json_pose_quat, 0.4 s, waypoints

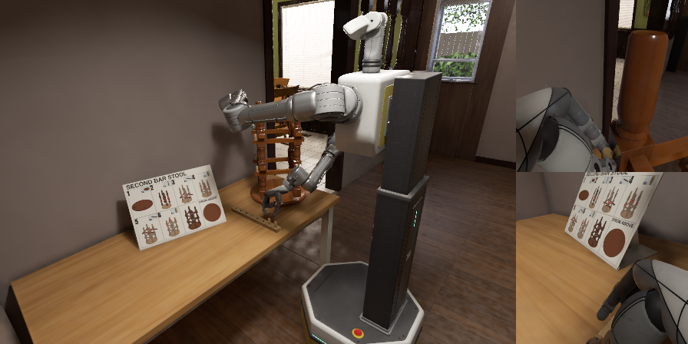R 401 190 677, -20 54 -82, 93 37 2, 13, tips 15 30 134, 16 72 136, 7 47 80, -11 44 72. L 736 -81 991, -39 -42 -82, -72 70 -2, 0, tips 17 -38 133, 18 -61 135, 7 -49 67, -12 -47 60. Base. Camera -406 1129 1411, 63 -68 -39, -75 -67 -4
{"right": {"position": [0.401, 0.190, 0.677], "rotation": [0.245, -0.532, -0.792, -0.175], "gripper": 0.013, "thumb": [0.015, 0.030, 0.134], "index": [0.016, 0.072, 0.136], "middle": [0.007, 0.047, 0.080], "ring": [-0.011, 0.044, 0.072]}, "left": {"position": [0.736, -0.081, 0.991], "rotation": [0.273, 0.369, -0.879, 0.127], "gripper": 0.000, "thumb": [0.017, -0.038, 0.133], "index": [0.018, -0.061, 0.135], "middle": [0.007, -0.049, 0.067], "ring": [-0.012, -0.047, 0.060]}, "base": [0.000, 0.000, 0.000]}

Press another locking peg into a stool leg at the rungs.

{"right": {"position": [0.401, 0.190, 0.676], "thumb": [0.015, 0.029, 0.135], "index": [0.017, 0.072, 0.135], "ring": [-0.011, 0.043, 0.072]}, "left": {"position": [0.736, -0.081, 0.983], "rotation": [0.276, 0.370, -0.878, 0.123], "thumb": [0.020, -0.065, 0.122], "index": [0.022, -0.035, 0.123], "middle": [0.007, -0.048, 0.068]}}
